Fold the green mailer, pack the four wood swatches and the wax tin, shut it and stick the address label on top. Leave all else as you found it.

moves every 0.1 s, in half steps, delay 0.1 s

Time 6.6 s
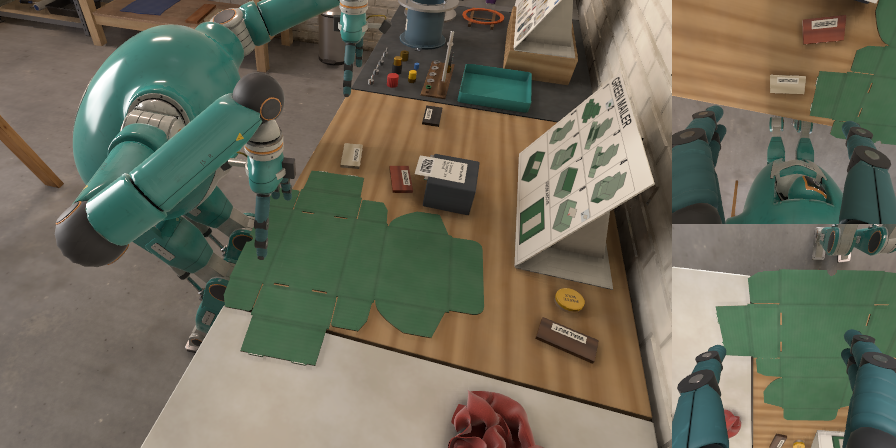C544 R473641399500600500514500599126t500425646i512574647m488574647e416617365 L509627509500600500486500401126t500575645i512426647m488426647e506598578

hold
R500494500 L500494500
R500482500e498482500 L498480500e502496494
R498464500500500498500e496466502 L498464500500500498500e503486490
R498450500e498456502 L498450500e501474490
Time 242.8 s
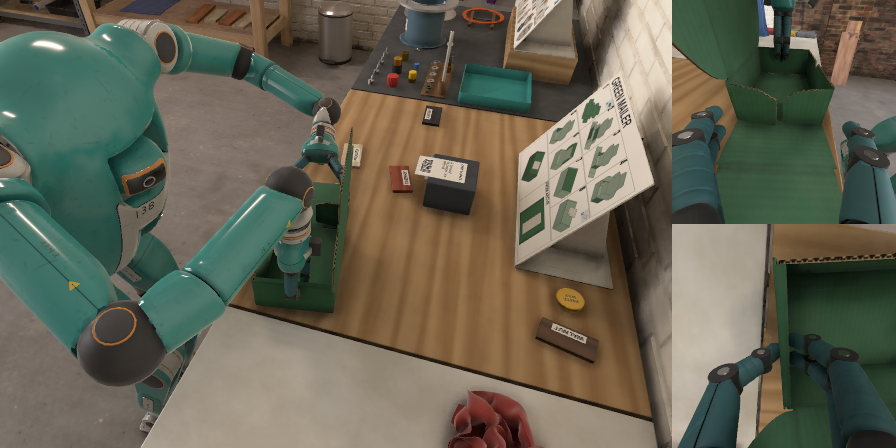C544 R484669383500600501512499599003t500490644i512510646m488510646e441615321 L489671455489531405401500512126t500575645i512425646m488426646e436641553

L497498510501506486500t500498500i500502500m500501500
L497494518502512474500t500494503i500505502m500505502
L497492522502514468500t500497500i500503500m500504500
L495492522502516468500t500495501i500503501m500504501
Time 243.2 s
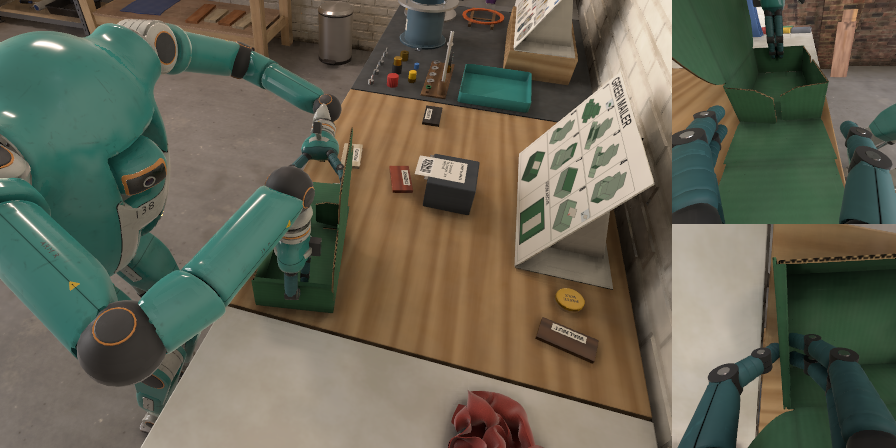C544 R484669383500600501512499599003t500490644i512510646m488510646e441615321 L489670457488533406402512517126t500572646i512428647m488428647e435640554

L493492522502516468500t500487503i500510503m500510503
L495492520502516468500t500497499i500503499m500504499
L495492520502516468500m500502499
L495492520502516470500t500503498i500502498m500499498
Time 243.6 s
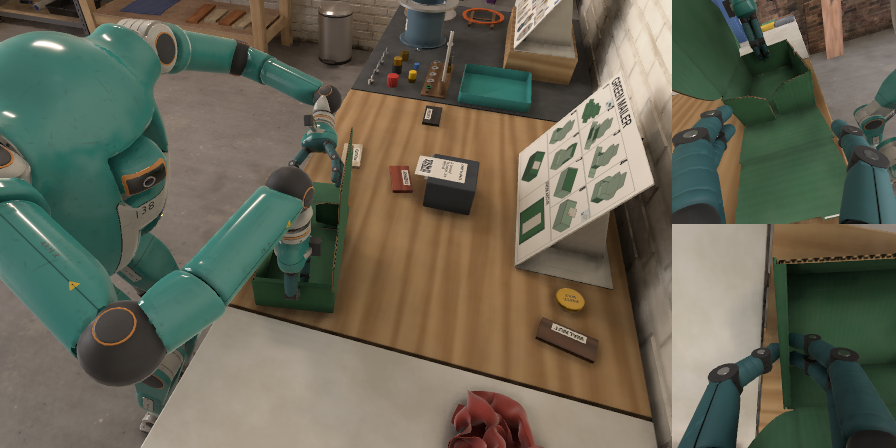C544 R484669383500600501512499599003t500490644i512510646m488510646e441615321 L487668461485537408411535529111t500564647i512435648m488436648e434639555

L495492520502516470500t500499499i500502499m500503499
L495492520502516468500t500497500i500504500e495486510
L495492520502516468500t500496500i500504500m500504500
L493492520502516468500t500496500i500504500m500505500
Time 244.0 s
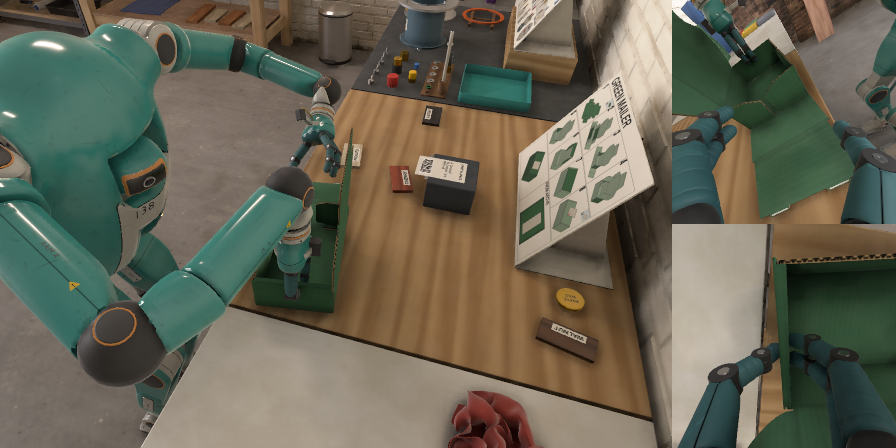C544 R484669383500600501512499599003t500490644i512510646m488510646e441615321 L486667466484542411426554539109t500564646i512438647m488439647e432637557

L493494518502516470500i500504500m500505500
L493496516502514470500i500504500m500505500
L493496516502514468500t500498500i500504500
L493496516502516468500t500497500i500504500m500504500
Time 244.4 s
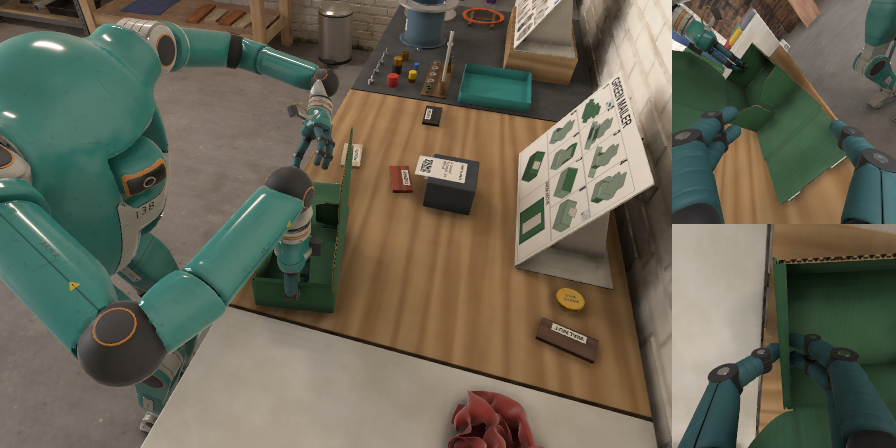C544 R484669383500600501512499599003t500490644i512510646m488510646e441615321 L485666470484547413445569547100t500560646i512442647m488444647e430636559

L495496516502516468500t500497500i500504500
L495498516502516470500t500496500i500504500m500504500
R502498500500500502500e504490502 L495496516502516470500i500504500
R502498500500500506500 L493498516502516468500t500496500i500504500m500503500
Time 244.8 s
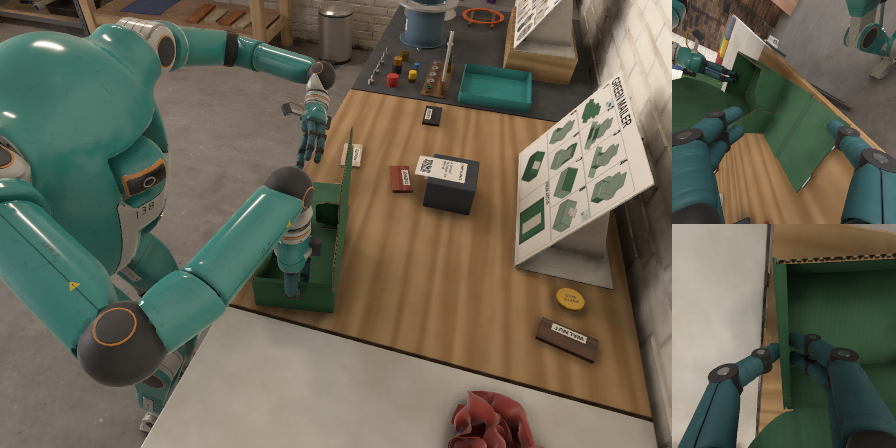C544 R484669383500600501512499599003t500490644i512510646m488510646e441615321 L484665473486552416468578553092t500557646i512447647m488447647e427635560

R506496498499500508500 L493498516502516468500
R506494498501500512500t500525486i500478489m500479489 L493498518502516470500t500496500i500504500m500504500e483492509
R508492501501500512500 L495496518502516468500m500503500
R510492501501500514500 L493498516502514470500t500497500i500504500m500504500
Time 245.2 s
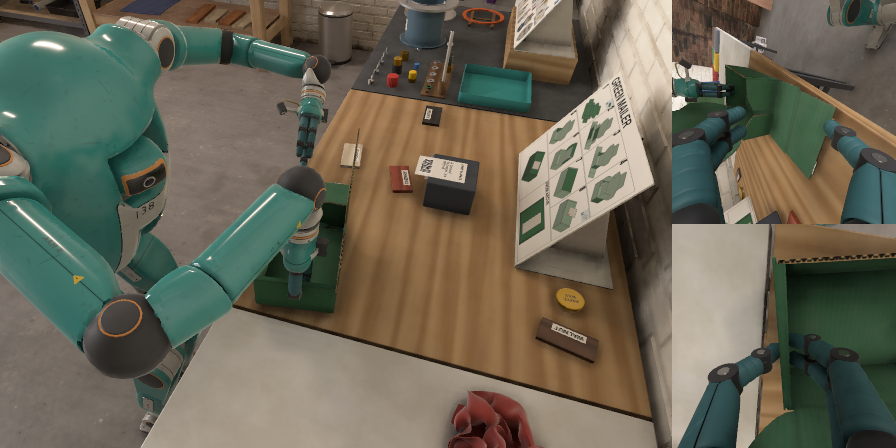C544 R485668383493600501512499599003t500490644i512510646m488510645e443613322 L482664477489556418494582557085t500553646i512451647m488451647e424634562

R510492501501500514500 L493508512503508482500t500497500m500503500
R510492501501500514500 L496520506504502494500t500496500i500505500m500505500
R510494501501500512500 L496526502504500498500
R508496499501498512500 L496526502504500500500t500496500i500505500m500505500
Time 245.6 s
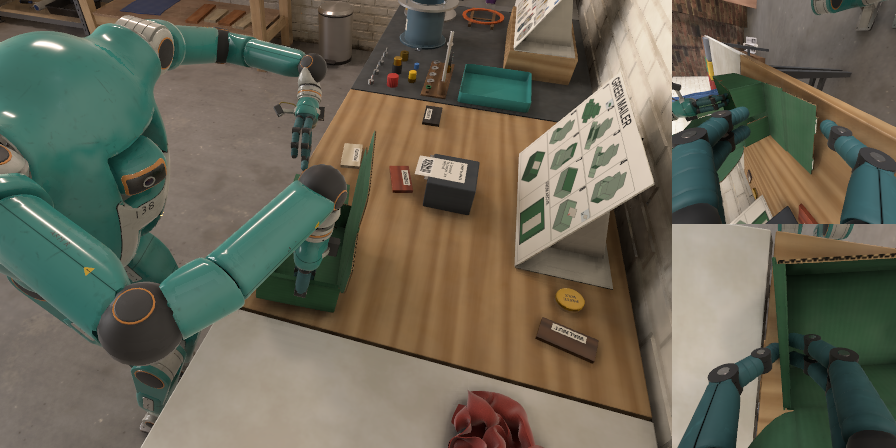C544 R486666383483598503512500599003t500490645i512510646m488510645e446613326 L481667479491559420507581559077t500549646i512455647m488455646e421634563

R506496498499500508500 L496526504504500500500
R502496498500500506500 L498524506504500500500t500497500
L498514504504500500500t500497500
hold
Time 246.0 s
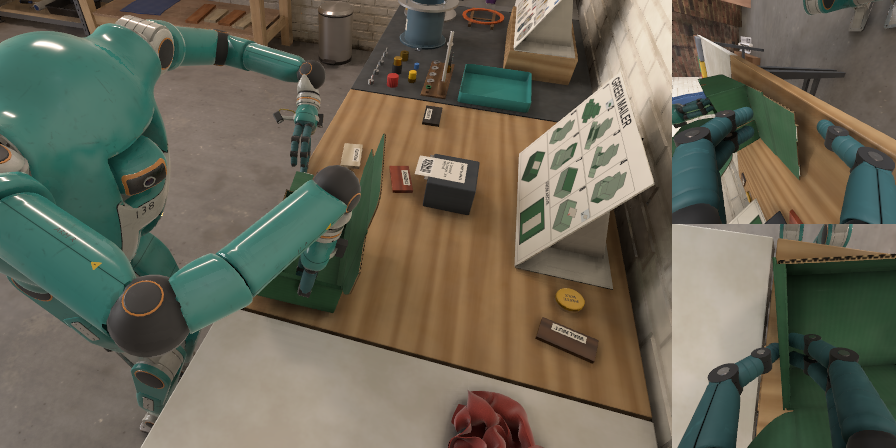C544 R487666383477597503511500599003t500490645i512510646m488510645e448613328 L480672480491561421507579561069t500545646i512459647m488458647e420635562

Lt500499500i500502500m500502500
Lt500495500i500505500m500505500
L500500498t500491499i500508499m500508499
L503502490t500499500i500499500m500499500
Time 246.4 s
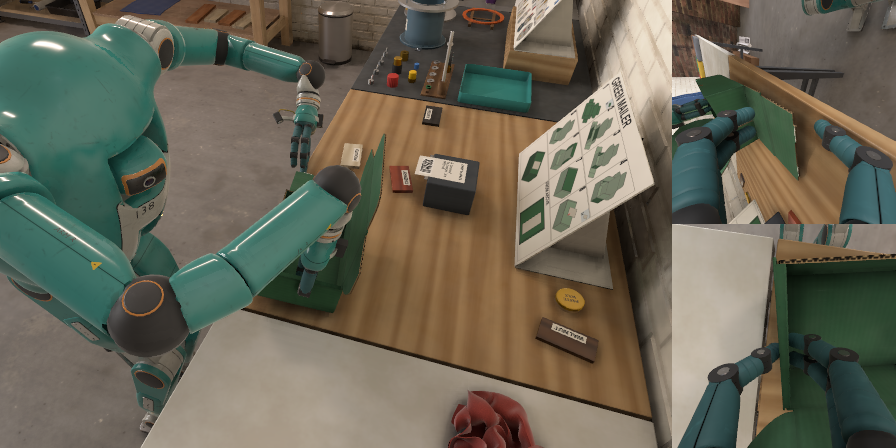C544 R487666383477597503511500599003t500490645i512510646m488510645e448613328 L480672480491562422507579561063t500542646i512461647m488461647e420635562

L505502480
L506502474t500504500
L504502474
L501500478
